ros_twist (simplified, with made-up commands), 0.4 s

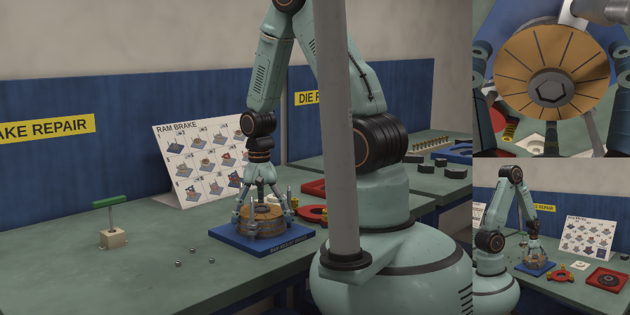R 323 -54 65, -1 -1 -100, 99 15 -1, 142, tips 0 -82 147, 70 40 147, -70 41 147. Base. Camera -452 895 491, 66 -72 -21, -74 -67 -3

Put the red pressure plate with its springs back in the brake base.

twist: {linear: {x: 0.000, y: 0.000, z: 0.068}, angular: {x: 0.00, y: 0.00, z: 0.00}}
gripper: {position: 0.142}
thumb: {thumb_x: 0.000, thumb_y: 0.000, thumb_z: 0.000}
index: {index_x: 0.002, index_y: 0.002, index_z: -0.002}
middle: {middle_x: 0.000, middle_y: 0.000, middle_z: 0.000}
cmd_vel: {linear: {x: 0.000, y: 0.000}, angular: {z: 0.000}}
